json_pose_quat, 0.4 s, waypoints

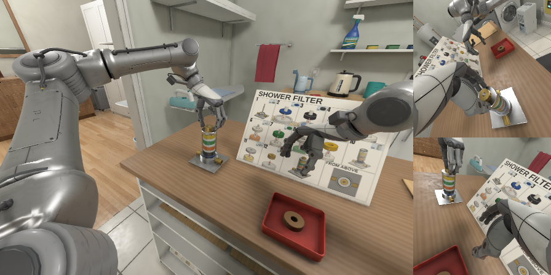R 580 68 1004, -16 20 -97, 76 65 0, 68, tips 12 9 134, 26 92 136, 7 93 136, -11 43 71. L 580 365 1042, -1 1 -100, -22 98 1, 38, tips 14 -24 134, 26 -77 135, 7 -78 135, -11 -43 71. Head 35 28. Camera 130 55 1282, 72 51 -47, 58 -81 0
{"right": {"position": [0.580, 0.068, 1.004], "rotation": [0.117, -0.417, -0.899, -0.057], "gripper": 0.068, "thumb": [0.012, 0.009, 0.134], "index": [0.026, 0.092, 0.136], "middle": [0.007, 0.093, 0.136], "ring": [-0.011, 0.043, 0.071]}, "left": {"position": [0.580, 0.365, 1.042], "rotation": [0.007, 0.110, -0.994, -0.006], "gripper": 0.038, "thumb": [0.014, -0.024, 0.134], "index": [0.026, -0.077, 0.135], "middle": [0.007, -0.078, 0.135], "ring": [-0.011, -0.043, 0.071]}, "head": [0.619, 0.487]}

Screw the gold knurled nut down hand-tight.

{"right": {"position": [0.581, 0.067, 1.004], "rotation": [0.116, -0.420, -0.898, -0.056], "thumb": [0.011, 0.009, 0.134], "index": [0.026, 0.093, 0.136], "middle": [0.007, 0.092, 0.136], "ring": [-0.011, 0.044, 0.071]}, "left": {"position": [0.579, 0.364, 1.043], "rotation": [0.000, 0.512, -0.859, -0.001], "thumb": [0.015, -0.023, 0.134]}, "head": [0.616, 0.487]}
